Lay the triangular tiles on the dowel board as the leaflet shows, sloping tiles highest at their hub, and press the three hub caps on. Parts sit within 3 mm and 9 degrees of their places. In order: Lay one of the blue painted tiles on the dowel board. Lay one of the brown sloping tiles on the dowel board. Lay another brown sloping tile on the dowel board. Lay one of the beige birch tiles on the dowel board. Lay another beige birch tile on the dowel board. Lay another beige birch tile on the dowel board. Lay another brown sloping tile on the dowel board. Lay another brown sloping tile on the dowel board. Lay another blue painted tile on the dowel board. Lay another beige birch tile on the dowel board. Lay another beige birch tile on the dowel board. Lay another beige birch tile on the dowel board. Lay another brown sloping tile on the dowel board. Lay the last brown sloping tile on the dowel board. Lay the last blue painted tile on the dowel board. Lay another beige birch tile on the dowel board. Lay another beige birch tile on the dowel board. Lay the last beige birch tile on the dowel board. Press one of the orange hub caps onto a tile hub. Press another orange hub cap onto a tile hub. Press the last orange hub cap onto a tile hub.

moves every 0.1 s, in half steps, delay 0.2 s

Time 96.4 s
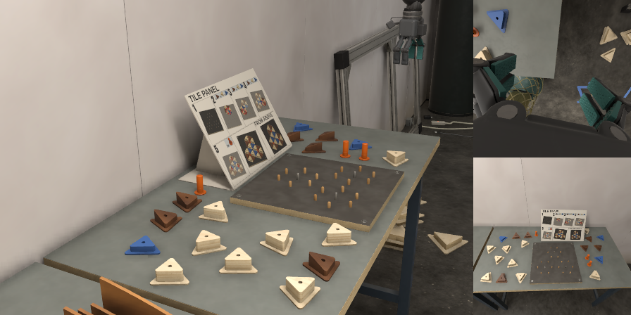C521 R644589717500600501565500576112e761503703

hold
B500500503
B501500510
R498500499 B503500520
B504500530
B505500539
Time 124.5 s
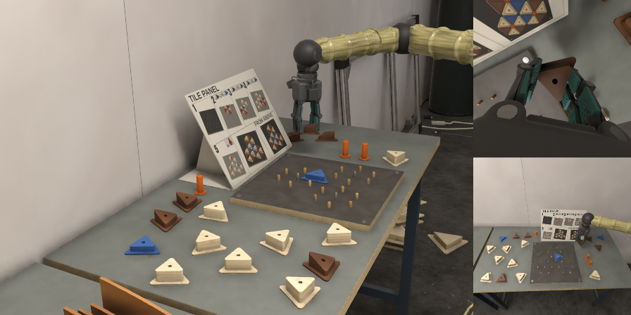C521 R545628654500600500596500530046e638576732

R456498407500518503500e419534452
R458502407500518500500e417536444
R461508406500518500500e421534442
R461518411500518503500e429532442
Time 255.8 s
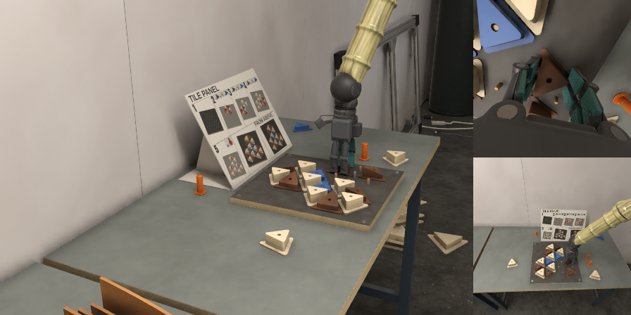C521 R571646618500600500547500588054e628488650

R499436526500502500500e540472543
R493438554500504500512
R489458581500506500500
R486480596
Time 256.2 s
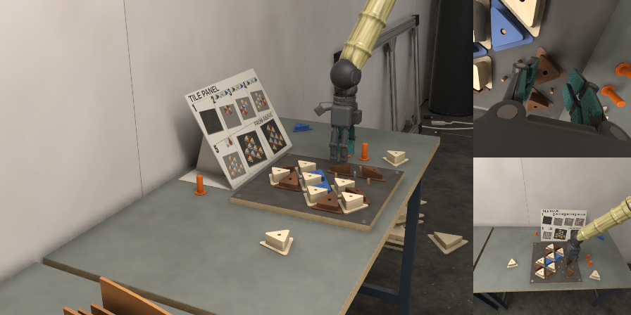C521 R570633625499600500548501588056e637482658

R486492598501504498500e523514571
R485496600501506498500
R486500603500506500500
R485500600500506500500
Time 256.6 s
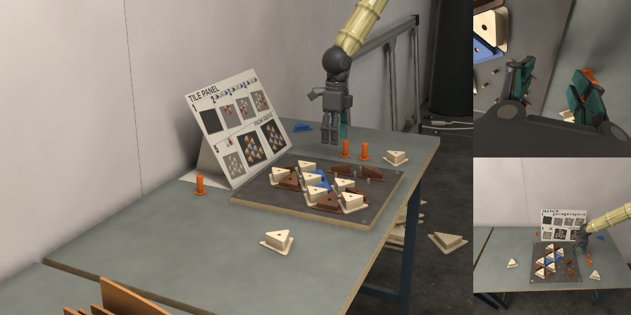C521 R567631649500600499552500585066e642484674

R486500598503506500500e519520556
R485500600502506501500
R487500601500506500500
R487500601
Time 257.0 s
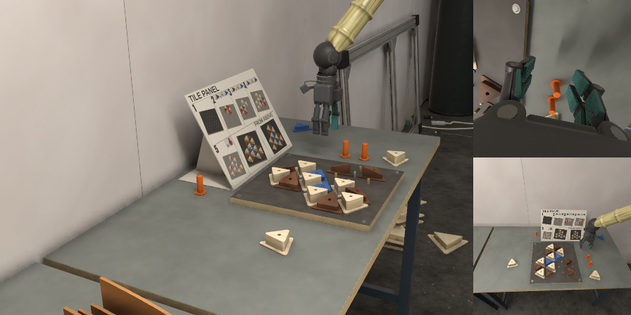C521 R564631669500600499555501583066e647489687

R485500600502504501500e516526546
R485498597502506501500e518528544
R488498600503506500500e514530542
R487500601503506500500e513532541
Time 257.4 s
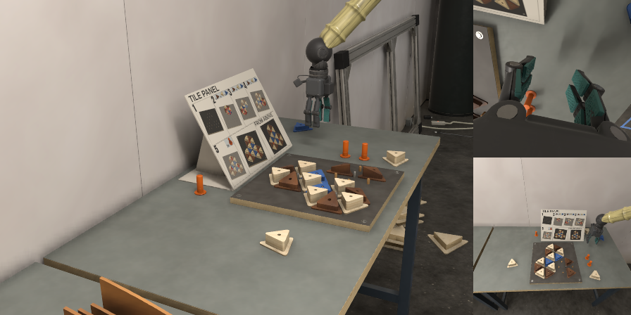C521 R561631694500600499559501581066e652495698

R485500600502506501500
R485502600502506501500
R486508598502506501500
R486516596e500546534
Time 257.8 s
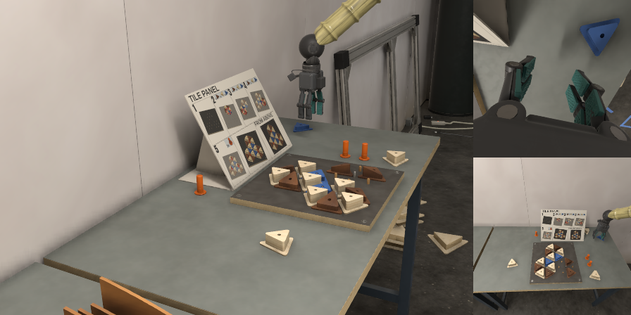C521 R558631714500600499562500578066e654502707

R488530582502504501500e495550531
R492542566502506501500
R495540538
R498532513
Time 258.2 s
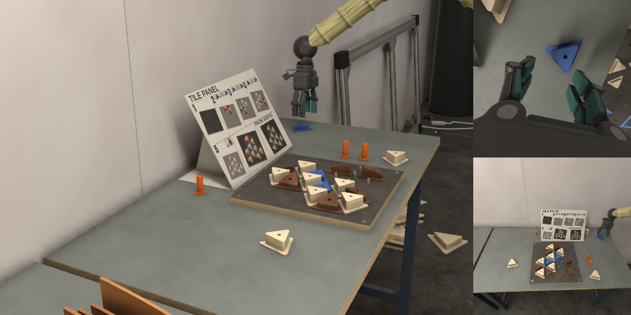C521 R555637733500600499565500576066e653513713

R500516500
hold
hold
hold
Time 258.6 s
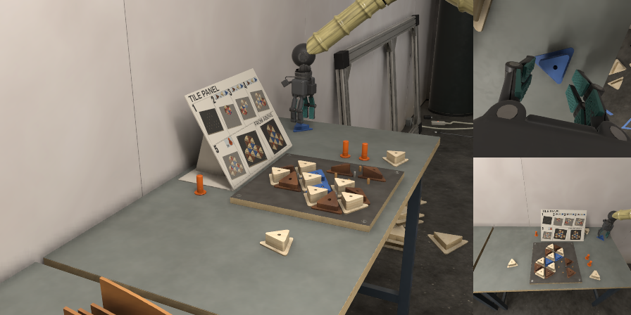C521 R555642736500600500565500576066e652515714

R501498496
hold
R501500498
R500502500
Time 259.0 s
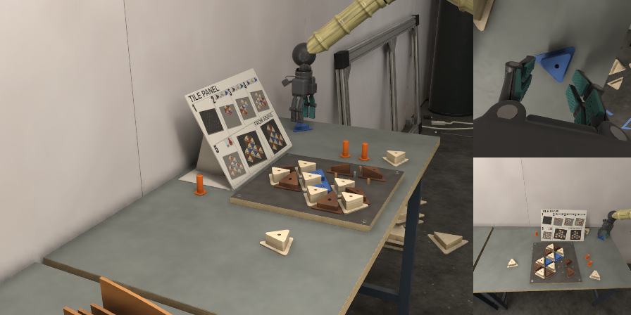C521 R555641735500600500565500576066e652515714

hold
hold
hold
hold
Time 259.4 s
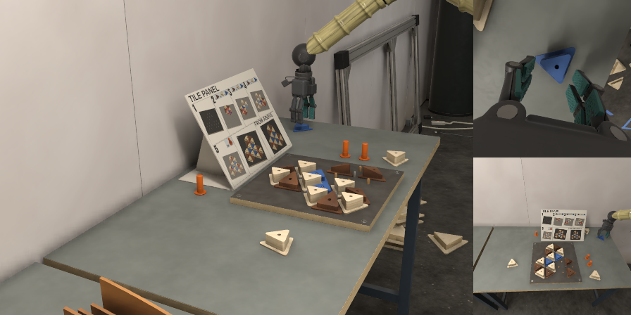C521 R555642735500600500565500576066e651516714

R501512496
R501528498
R499532502
R499526502500498500500
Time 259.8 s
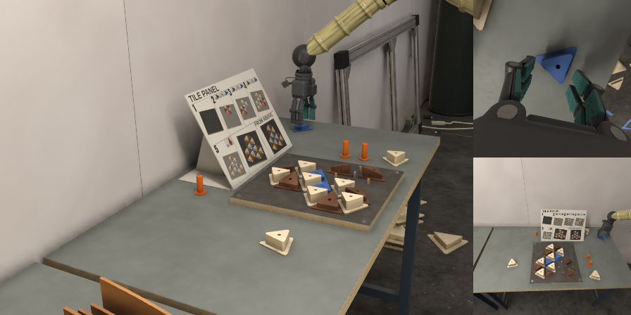C521 R555646735500600500565500576066e650517714

R501516498
R502506497500500500500
hold
hold
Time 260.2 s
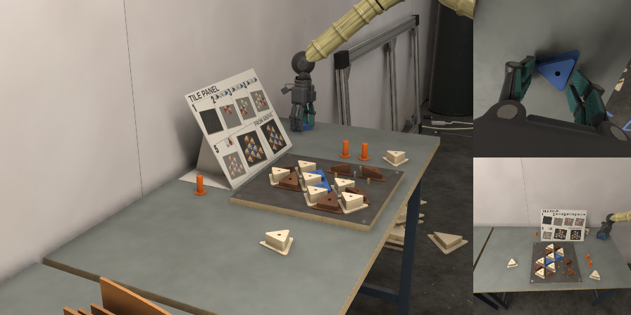C521 R555649735500600500565500576066e649520714

R501500498500500500468
hold
hold
hold
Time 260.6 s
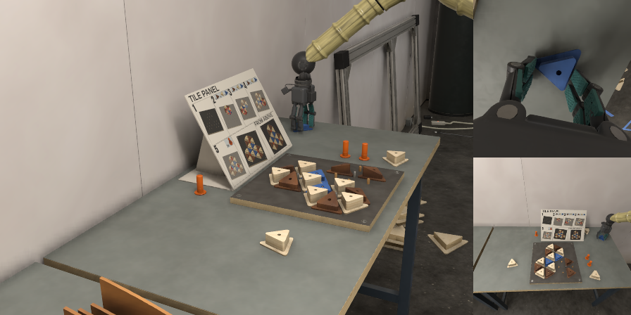C521 R555649735500600499565500576047e649520714

hold
hold
R501474496500496500500e512490504
R501446491500490500500e522474503
R504422473500484500500e528456498
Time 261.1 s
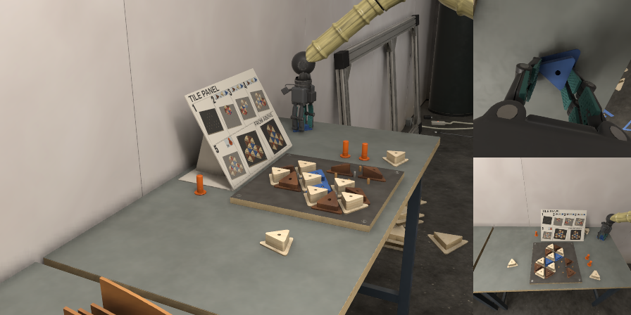C521 R555648735500600500564500577047e650519714

R506416453500480500500e529446491
R511428427501476498500e523446485
R511448405501474498500e515452479
R512470393500474500500e505462476
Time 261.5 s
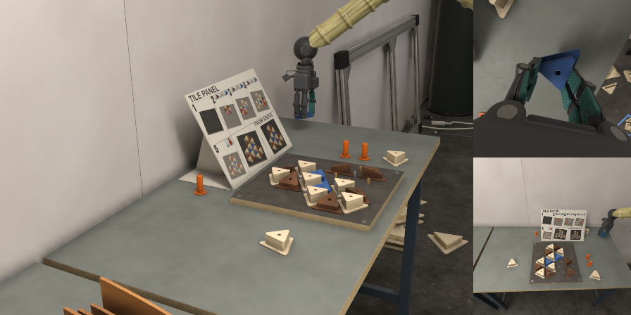C521 R556631723500600500550500587047e656508712

R513486392498476499500e499470477
R517494394498476499500e495476477
R514498397498476499500e493478475
R516502398498476499500e490480473
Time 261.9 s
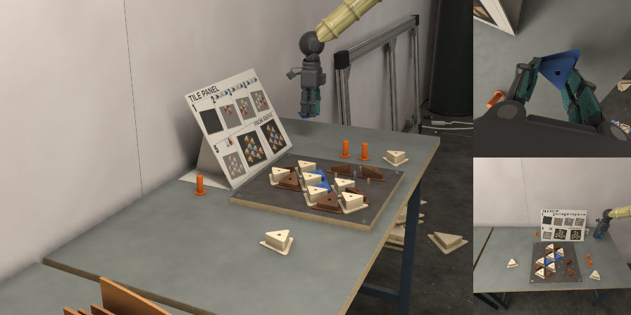C521 R559628702500600500534500594047e656499706

R515500396500476500500e486478471
R515498393499476502500
R516496391497476500500
R517498394498476499500e481484464
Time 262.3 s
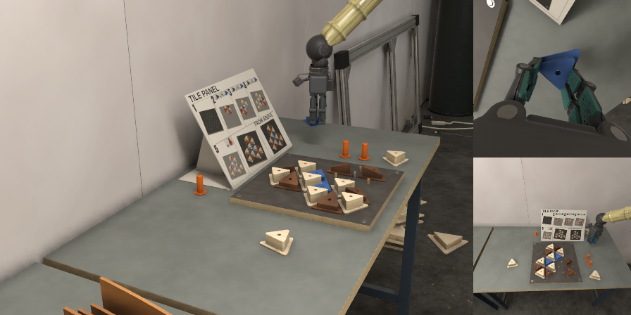C521 R563628676500600500514500599047e653494699

R514500397500476500500e479486461
R514500394498476499500e477486459
R515496393498476499500e477488459
R515496396500474500500e477488457
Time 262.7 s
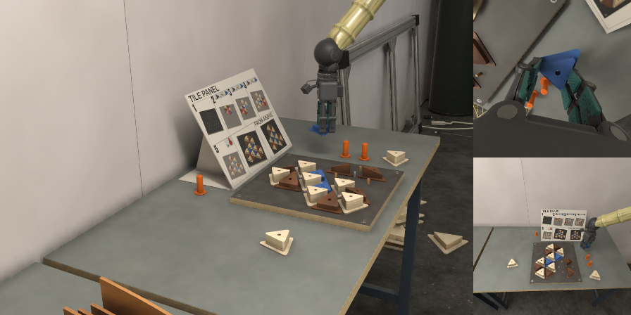C521 R566628653501600500496500600047e648490690

R515500396499474502500e475490455
R515500396497476500500e474490454
R515498396498476499500e473492451
R514498394498476499500e473496449
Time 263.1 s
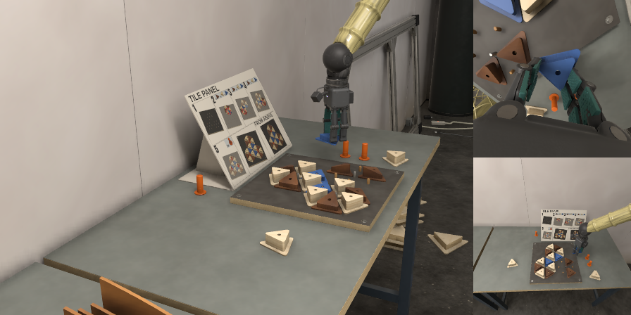C521 R569628633500600500479500598047e642487679

R515502396498476499500e471498448
R514508397499476502500e469500444
R515516400499476502500e466506441
R513530413498478499500
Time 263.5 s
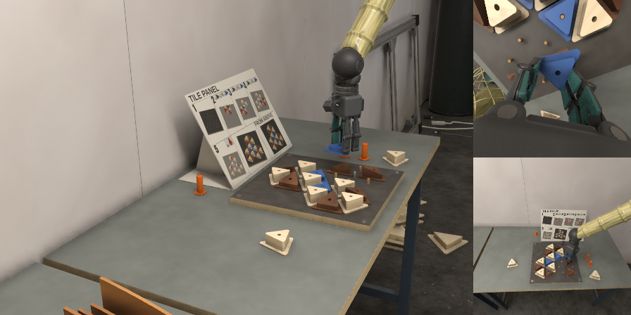C521 R572629610500600501461500592047e635487666

R510540431498482499500
R505542459497488500500
R502534484
R501518496
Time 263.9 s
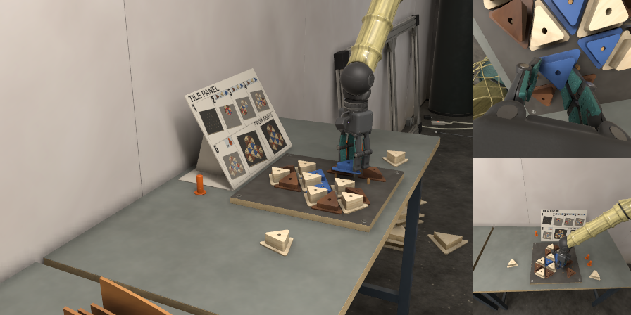C521 R574638594501600500448500586047e628490654

hold
hold
hold
hold
hold
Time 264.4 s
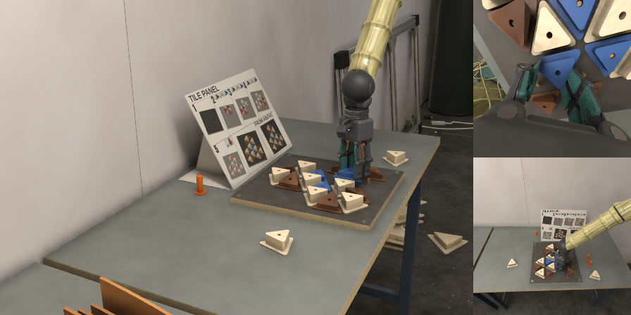C521 R574639594500600500448501586047e626491653

R500500503
hold
hold
hold
R501502498502498501500
